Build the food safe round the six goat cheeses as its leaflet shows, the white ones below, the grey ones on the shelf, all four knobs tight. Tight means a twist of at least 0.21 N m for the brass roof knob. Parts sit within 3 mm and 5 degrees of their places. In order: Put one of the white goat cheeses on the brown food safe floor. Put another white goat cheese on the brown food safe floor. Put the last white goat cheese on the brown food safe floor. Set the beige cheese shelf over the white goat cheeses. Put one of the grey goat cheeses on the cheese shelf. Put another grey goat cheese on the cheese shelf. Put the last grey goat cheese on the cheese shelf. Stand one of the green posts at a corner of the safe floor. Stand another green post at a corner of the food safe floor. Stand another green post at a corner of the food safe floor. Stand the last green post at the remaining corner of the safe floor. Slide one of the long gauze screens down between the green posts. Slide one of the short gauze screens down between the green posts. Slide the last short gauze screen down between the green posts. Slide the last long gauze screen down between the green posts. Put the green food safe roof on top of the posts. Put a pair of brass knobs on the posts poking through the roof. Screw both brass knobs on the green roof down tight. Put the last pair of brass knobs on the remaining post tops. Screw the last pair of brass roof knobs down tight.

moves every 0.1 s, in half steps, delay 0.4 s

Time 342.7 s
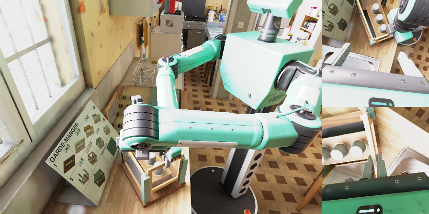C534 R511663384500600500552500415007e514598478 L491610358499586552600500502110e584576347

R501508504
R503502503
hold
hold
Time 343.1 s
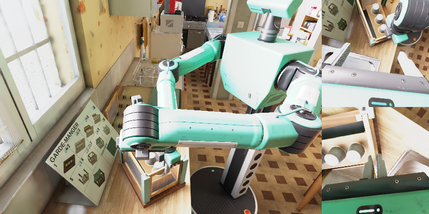C534 R511668384500600500552500415007e514600478 L491610358499586552600500502110e584576347

hold
R503502503500500500517
hold
R501500504498500501500
hold
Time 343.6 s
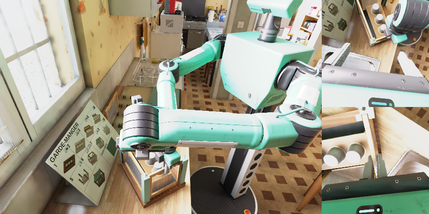C534 R511669384500600500552500415007e515601478 L491610358499586552600500502110e584576347

R501492504
R503484503
R499472506
R496458511500498500500
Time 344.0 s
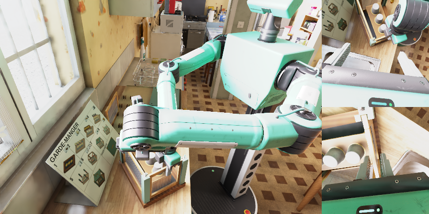C534 R511669384500600500552500415024e515601478 L491610358499586552600500502110e584576347

R490450526500496500508
R480446548500490500500
R464456573500484500500
R451468595500478500500
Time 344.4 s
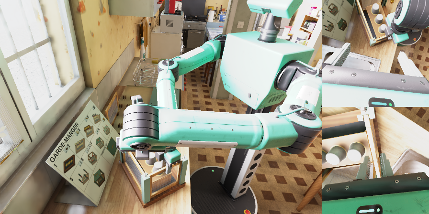C534 R511666385500600500552500415024e514600478 L491610358499586552600500502110e584576347

R444480611499476498500
R440484616499474498500
R442484618502474499500
R442486618503474500500
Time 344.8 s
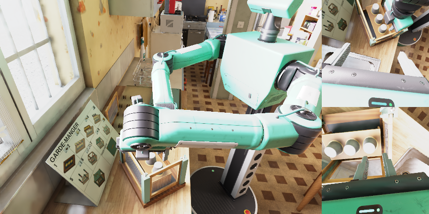C534 R506656396499600500560500420032e507594487 L491610358499586552600500502110e583576347

R442486618502474499500
R442488618500474500500
R440486619500474500500
R440486619502474499500
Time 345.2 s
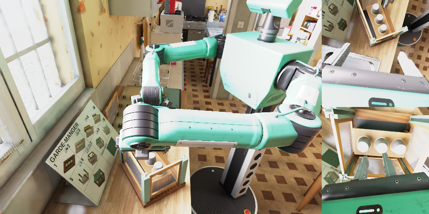C534 R491653423500600499575500434032e495591517 L491610358499586552600500502110e584576347

R440486616502474499500
R442488615500472500500
R440486619500472500500
R442486618500474500500e515486584
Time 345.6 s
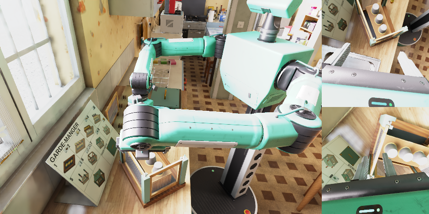C534 R478650447500600499587499450032e493589541 L491610359499586552600500502110e584576347

R442484618501474502500
R440486616501474502500
R445486610502476499500
R452488596502478499500
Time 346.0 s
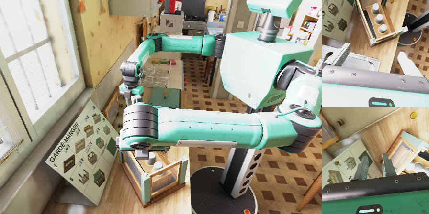C534 R467648469500600499594499466032e494589557 L491610359499586552600500502110e584576347

R463490575500482500500
R475494552501488502500
R489496527501494502500
R498496510
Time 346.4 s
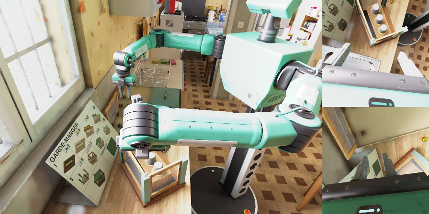C534 R453645495501600499599499486032e500586577 L491610359499586551600500502110e583576347

hold
hold
R503498500
hold
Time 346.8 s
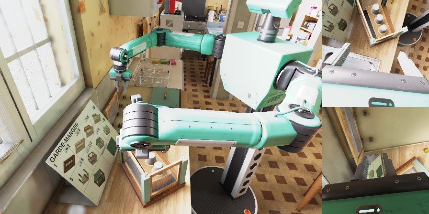C534 R449644502500600499600500492032e502586580 L491610359499586551600500502110e583576348

hold
R503498497
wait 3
R495502507
R483510514
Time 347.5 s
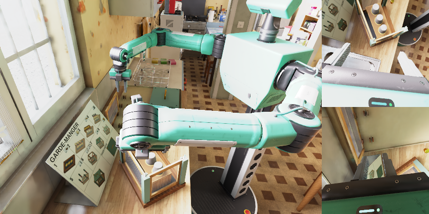C534 R449644502500600500600500491032e502586580 L491610359499586551600500502110e583576348

R467520522
R454528530
R447534536
R444536539
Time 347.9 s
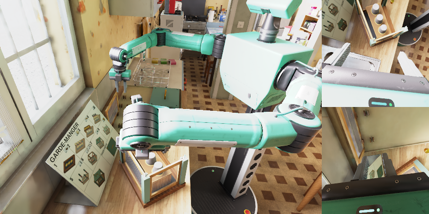C534 R447645503500600500600500491032e502587580 L491610359499586551600500502110e583576347

R450538533
R460542527501500502500
R476546517
R489550509
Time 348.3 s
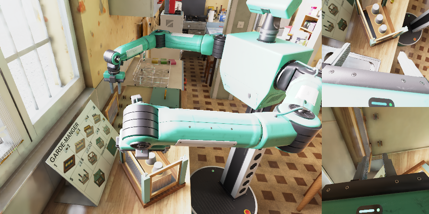C534 R436653510501600500600499491032e501590578 L491610359499586551600500502110e583576348

R498550501e493518479
R503548500
R503540500
R503532500
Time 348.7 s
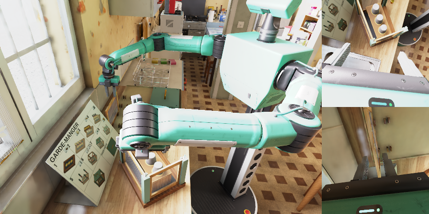C534 R429663514500600500600500491032e500594575 L491610359499586551600500502110e584576347

R503522500
R503512500
hold
hold
